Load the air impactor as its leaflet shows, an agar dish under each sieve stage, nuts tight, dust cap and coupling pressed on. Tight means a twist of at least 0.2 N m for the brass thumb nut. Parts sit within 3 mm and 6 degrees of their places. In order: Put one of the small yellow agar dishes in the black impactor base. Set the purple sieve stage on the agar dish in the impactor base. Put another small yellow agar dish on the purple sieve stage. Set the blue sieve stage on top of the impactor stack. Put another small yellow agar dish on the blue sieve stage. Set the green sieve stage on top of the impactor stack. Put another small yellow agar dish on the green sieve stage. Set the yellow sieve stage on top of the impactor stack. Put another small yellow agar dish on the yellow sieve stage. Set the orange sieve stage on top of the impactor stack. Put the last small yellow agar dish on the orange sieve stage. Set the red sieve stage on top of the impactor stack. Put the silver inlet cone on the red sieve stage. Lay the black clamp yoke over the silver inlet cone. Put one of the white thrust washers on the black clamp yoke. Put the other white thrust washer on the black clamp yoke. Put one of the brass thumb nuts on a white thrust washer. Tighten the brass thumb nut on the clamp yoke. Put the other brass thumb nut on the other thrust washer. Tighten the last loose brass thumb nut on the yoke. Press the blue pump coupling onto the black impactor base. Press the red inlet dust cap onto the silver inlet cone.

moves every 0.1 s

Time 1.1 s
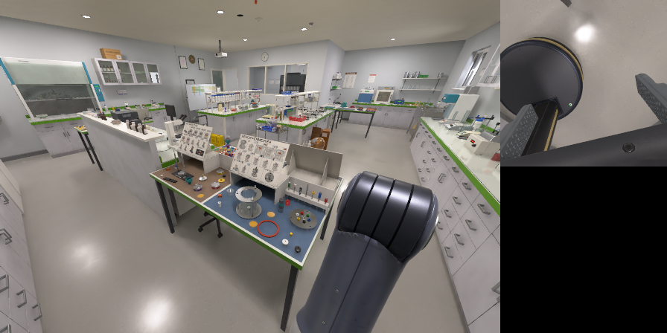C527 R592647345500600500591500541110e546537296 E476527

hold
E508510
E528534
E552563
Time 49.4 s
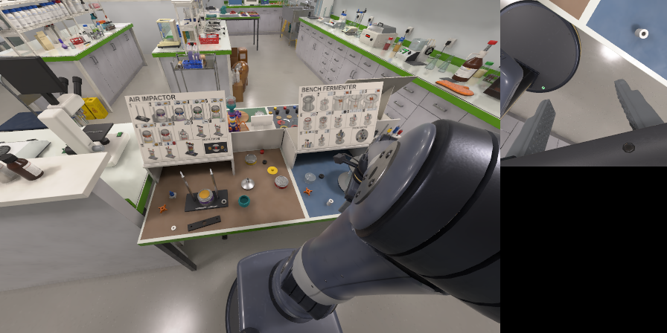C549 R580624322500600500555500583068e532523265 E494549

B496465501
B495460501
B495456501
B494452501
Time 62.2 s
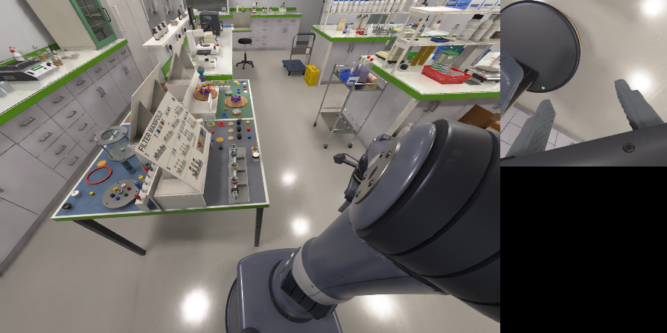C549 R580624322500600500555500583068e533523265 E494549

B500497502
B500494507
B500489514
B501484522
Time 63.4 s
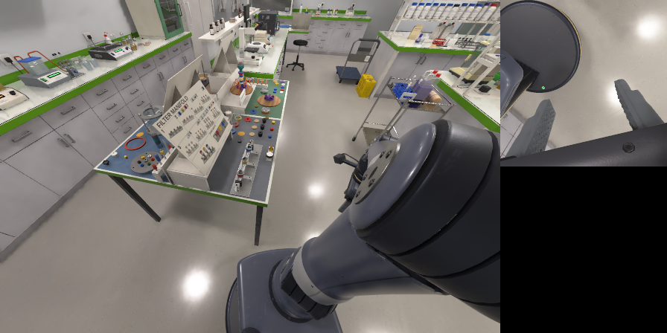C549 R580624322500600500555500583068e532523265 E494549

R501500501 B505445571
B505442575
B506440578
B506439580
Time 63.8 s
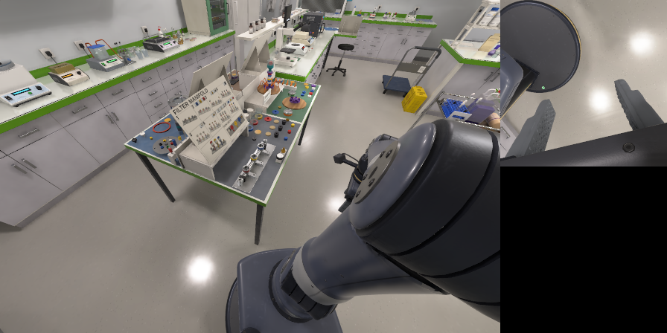C549 R580623322500600500555500583068e531523265 E494549

B506438582
B506437583
B506435585
B506435584
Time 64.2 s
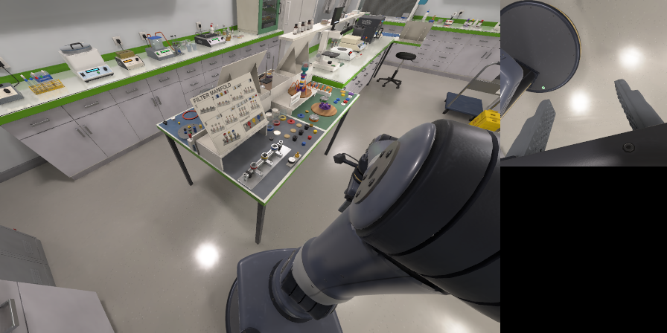C549 R580624322500600500555500583068e531523265 E494549

B507436583
B507436584
B506437582
B506438581
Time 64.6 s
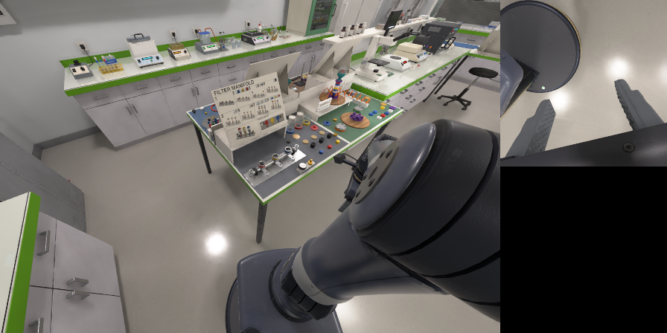C549 R580624322500600500555500583068e534523266 E494549

B506440578
B505443574
B504447570
B504450566
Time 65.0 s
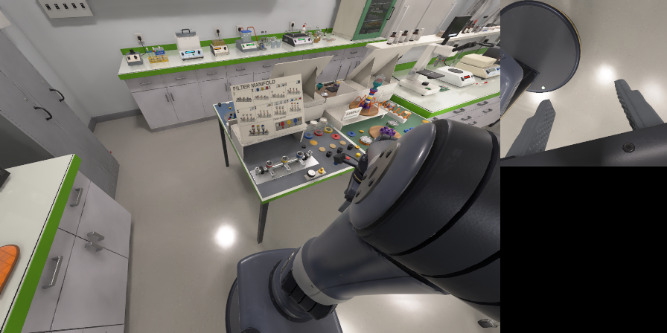C549 R580624322500600500555500583068e531523265 E494549

B504453562
B504455558
B503460552
B502464546
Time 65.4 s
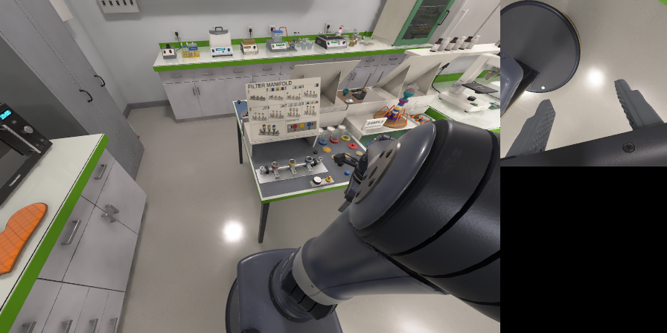C549 R580624322500600500555500583068e532523265 E494549

B502469541
B501474534
B501478528
B501483522
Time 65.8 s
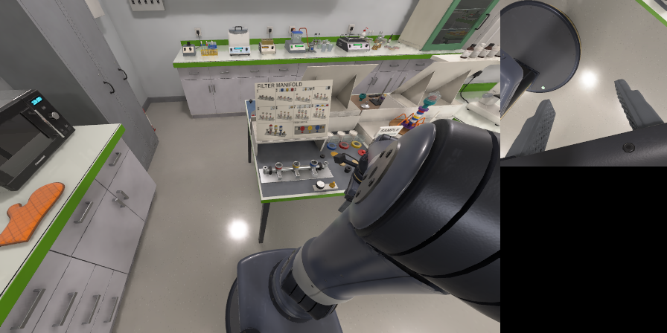C549 R580624322500600500555500583068e533523265 E494549

B501489515
B500495508
hold
hold
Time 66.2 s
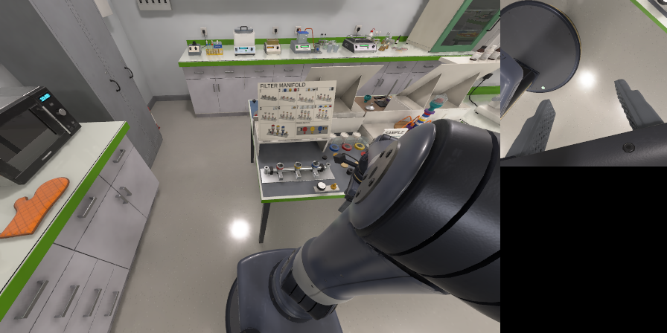C549 R580624322500600500555500583068e534523265 E494549

hold
hold
B500499500
B500497500
B501493500
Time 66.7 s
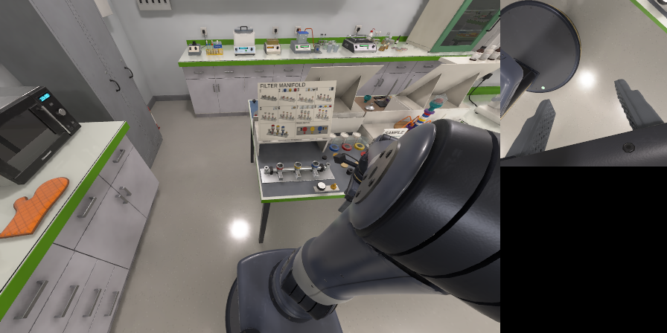C549 R580624322500600500555500583068e534523265 E494549

B501489500
B501485500
B501482499
B502478499
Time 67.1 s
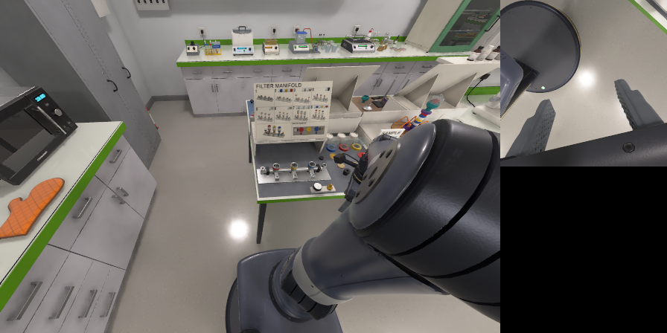C549 R580624322500600500555500583068e534523265 E494549

B502475499
B502471499
B502467499
B503464500
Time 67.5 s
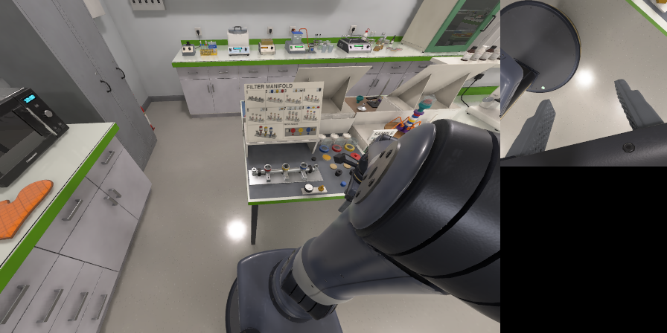C549 R580623322500600500555500583068e534523265 E494549

B503461499
B503458499
B503455499
B504451499
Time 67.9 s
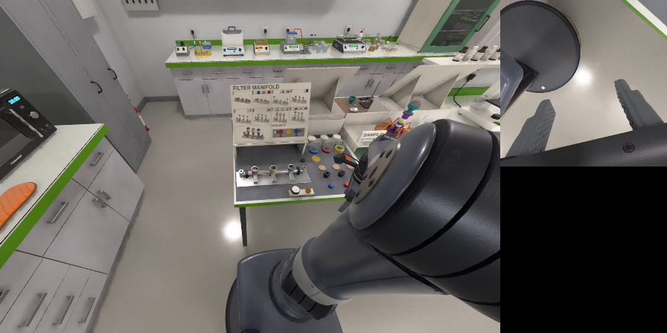C549 R580624322500600500555500583068e537523266 E494549

B504449499
B504446499
B504443498
B504441498
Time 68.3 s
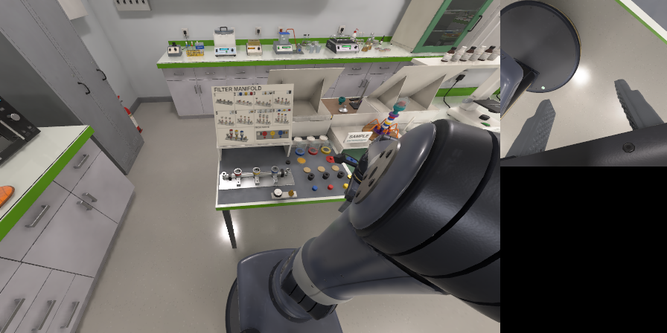C549 R580624322500600500555500583068e534523265 E494549

B504438499
B505437499
B505434498
B505433498
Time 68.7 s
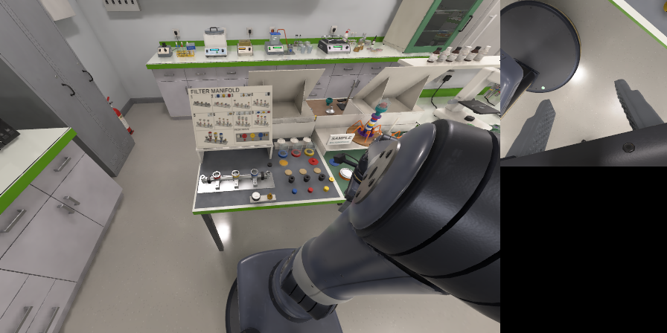C549 R580624322500600500555500583068e534523265 E494549

B505432498
B505429498
B505428498
B505427498
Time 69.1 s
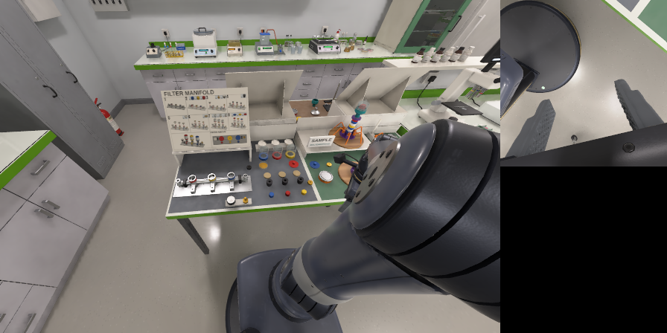C549 R580624322500600500555500583068e534523265 E494549

B505426498
B506425499
B506424499
B505425498
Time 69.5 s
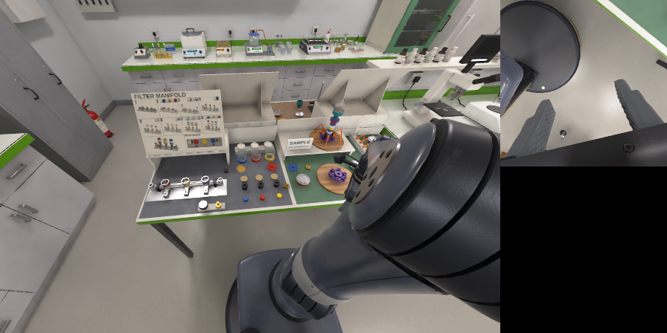C549 R580624322500600500555500584068e534523265 E494549

B505423498
B506424498
B506423498
B505425498
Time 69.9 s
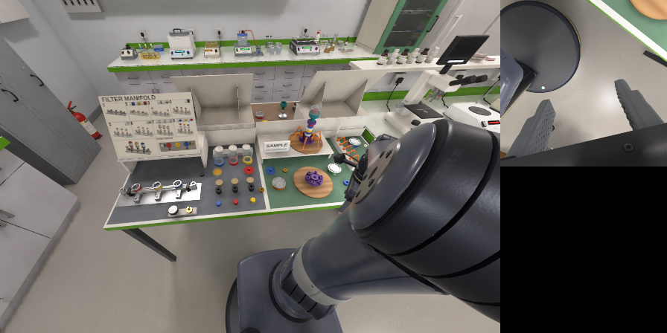C549 R580624322500600500555500583068e534523265 E494549

B505425498
B505425498
B505427498
B506427498
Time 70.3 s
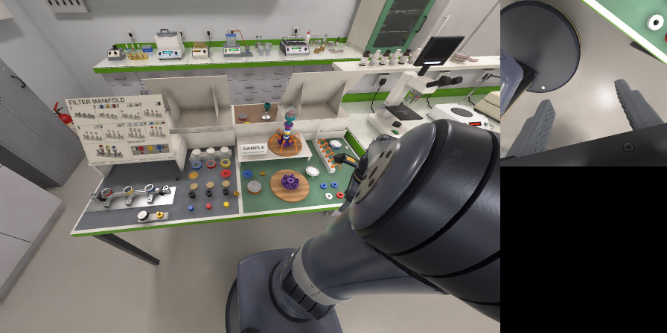C549 R580624322500600500555500583068e534523265 E494549

B506429498
B505430498
B504432499
B505434499
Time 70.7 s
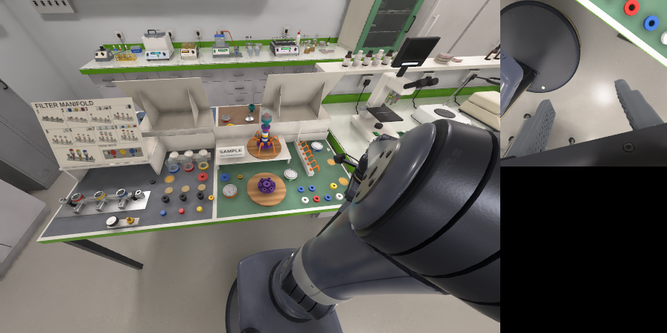C549 R580624322500600500555500583068e534523265 E494549

B505436498
B505437498
B504439499
B504442499
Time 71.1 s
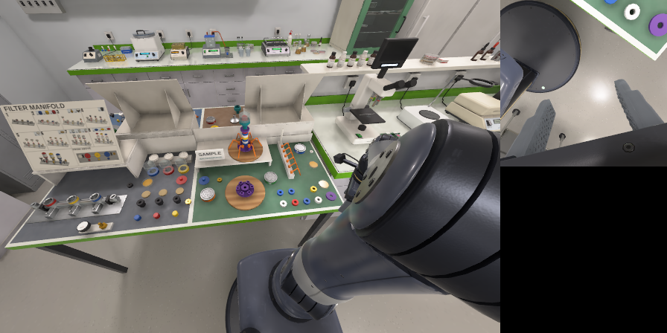C549 R580624322500600500555500583068e537523266 E494549

B504445498
B504447498
B504449499
B503452499
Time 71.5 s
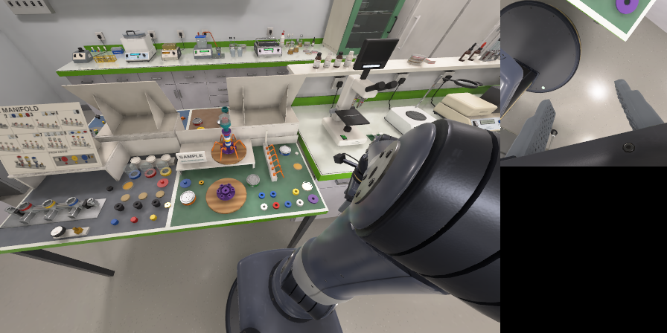C549 R580624322500600500555500583068e534523265 E494549

B503456499
B503459499
B503463499
B503466499
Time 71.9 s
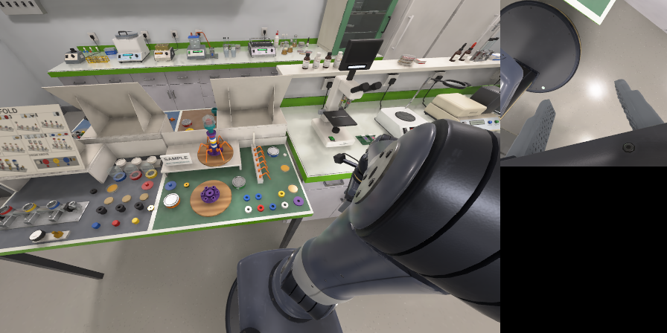C549 R580624322500600500555500583068e534523265 E494549

B502468499
B502472499
B502476500
B502479500
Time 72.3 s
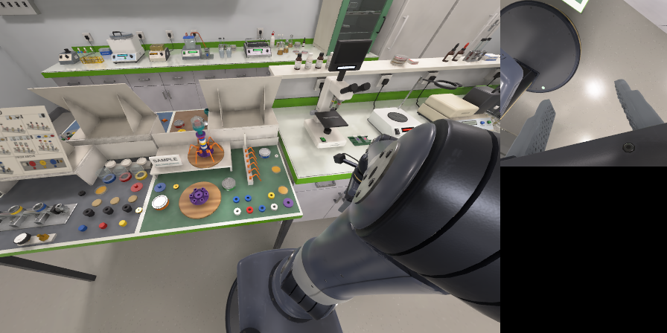C549 R580624322500600500555500583068e534523265 E494549

B501483500
B501487499
B500491499
B500494500
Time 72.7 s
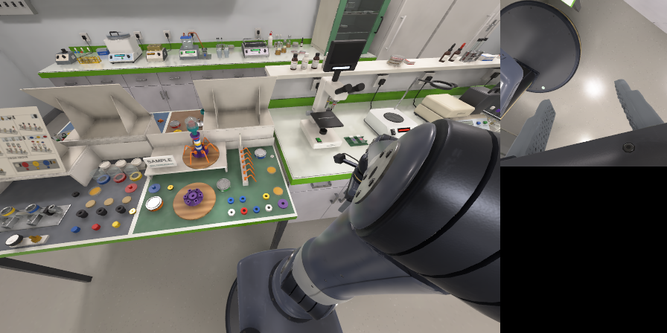C549 R580624322500600500555500583068e534523265 E494549

hold
hold
hold
hold
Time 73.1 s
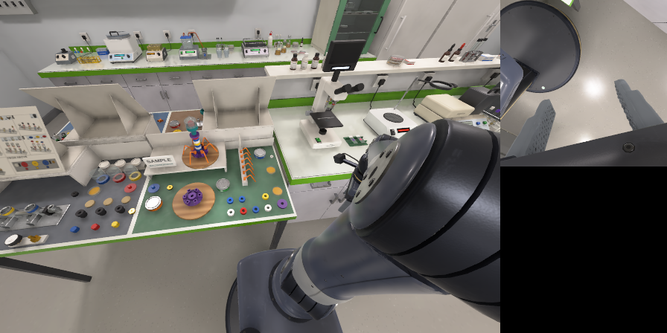C549 R580624322500600500555500583068e534523265 E494549

R499500502
R494503512500498500500
R488508524500496500500
R481512535500495500500
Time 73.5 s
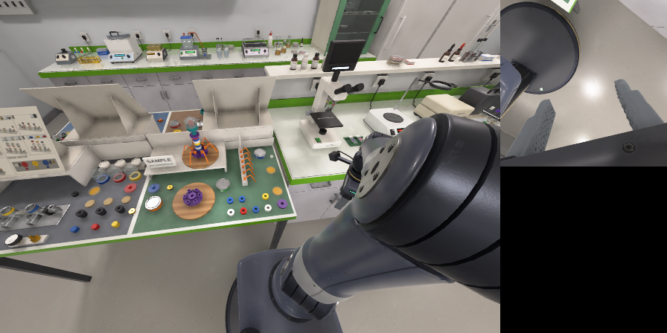C549 R577625327500600500553500585068e536523268 E494549

R476514542500494500500
R475515547500494500500
R475515549500493501500
R475515548501493501500
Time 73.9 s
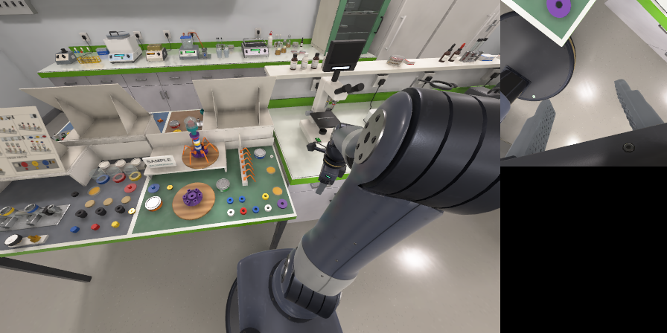C549 R567631347500600499544501590068e541524283 E494549

R474515547501493500518
R473513546501493500500
R474512546501493501500
R474513547501493501500
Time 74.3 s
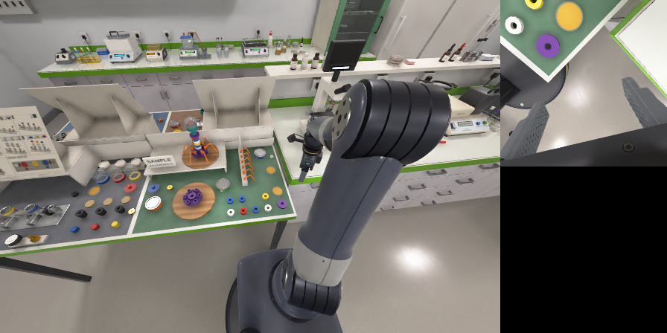C549 R555637367500600499535500594086e542529300 E494549

R475515547501494500500
R475515546501494500500
R475516545500493501500
R475515545500493501500
